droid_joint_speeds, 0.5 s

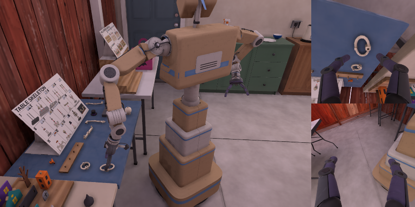R joints -29 82 -39 118 -61 15 72, -114 -324 163, -65 56 -51, 74 62 -26, 126, tips 0 -74 146, 0 74 147. L joints 151 105 72 74 53 -21 74, -141 665 51, 12 32 -94, -94 34 -1, 66, tips 0 41 146, 0 -41 146. Torso joints 546. Base. Camera -928 819 881, 74 -43 -53, -51 -86 -1

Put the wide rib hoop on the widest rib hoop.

[0.00, 0.00, 0.00, 0.00, 0.00, 0.00, 0.00, 0.00, 0.000, 0.000, 0.000, 0.000, 0.000, 0.000, 0.00, 0.02, 0.01, -0.03, -0.02, 0.00, 0.01, 0.48, 0.000, 0.000, 0.000, 0.000, 0.000, 0.000, 0.000, 0.000, 0.000, 0.000]
